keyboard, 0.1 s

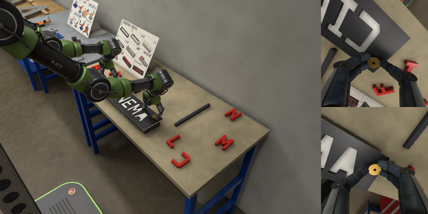R -34 886 988, 9 100 -3, 96 -10 -24, 19, tips 0 -20 144, 12 16 145, -12 17 146. L -311 887 1318, 9 100 -4, -96 10 27, 18, tips 0 18 144, 12 -17 145, -12 -17 145. Base. Camera 961, 0 64 77, 100 0 0

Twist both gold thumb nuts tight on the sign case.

R> e12 x15 L> e12 x15
